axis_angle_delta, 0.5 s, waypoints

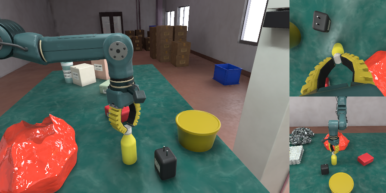R 307 -83 128, 2 -1 -100, -77 -64 -1, 22. Camera 290 -516 426, 15 90 -42, 98 -18 -3

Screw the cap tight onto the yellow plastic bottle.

position: -1.3 0.2 -2.1; rotation: 0.07 0.13 -0.99 14.1; gripper: 0.7
